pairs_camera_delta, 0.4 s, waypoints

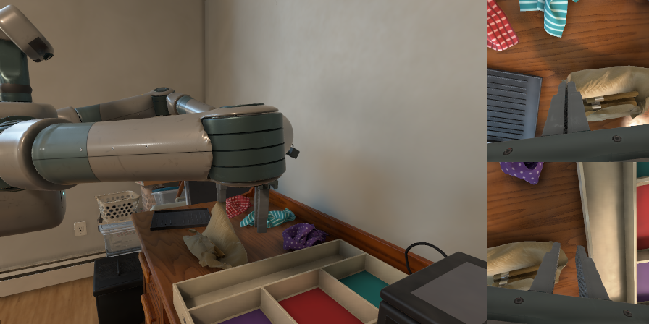R 45 168 744, -3 98 18, 17 19 -97, 26. L -75 123 960, -2 98 17, 52 16 -84, 2. Base. Camera 423, 2 -98 -18

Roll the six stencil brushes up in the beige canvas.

R: position x=+6 y=-3 z=+4 rotation rx=-0.2 ry=+19.2 rz=+4.3 | L: position x=-9 y=-7 z=-7 rotation rx=-0.6 ry=+0.0 rz=-0.3 grip=-1
